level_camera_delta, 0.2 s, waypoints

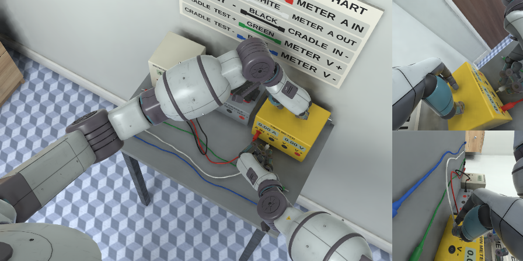R 204 1240 498, 45 53 72, -83 -5 56, 0, tips 22 46 153, 24 73 156, 9 54 84. L 268 1145 589, 14 96 23, -87 1 49, 19, tips 21 -32 152, 22 -88 154, 9 -54 91. Base. Camera 1290, 0 91 42, 100 0 0

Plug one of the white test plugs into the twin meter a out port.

R501502503500498501500t500504499i501495499m500500500 L499512502500500502505t501504501i500500501m500500500 B500500500
